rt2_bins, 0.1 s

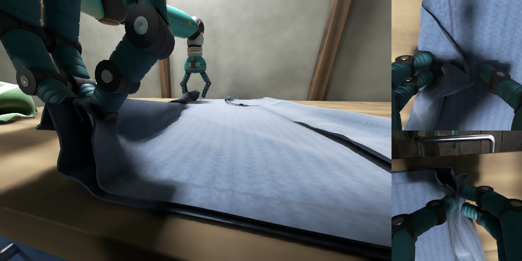R 228 143 871, -10 4 -99, -21 98 6, 1, tips 0 -7 142, 12 10 145, -12 11 145. L 716 292 854, 12 3 -99, 22 -98 0, 53, tips 0 34 145, 12 -35 146, -12 -35 146. Base. Head 25 18. Camera 172 39 879, 86 40 -31, 42 -91 0

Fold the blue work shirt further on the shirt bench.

0 128 128 128 128 128 128 255 128 128 128 128 128 128 128 128 128 128 128 128 128 128 128 161 128 126 128 128 129 128 128 129 128 128 128 128 128 128
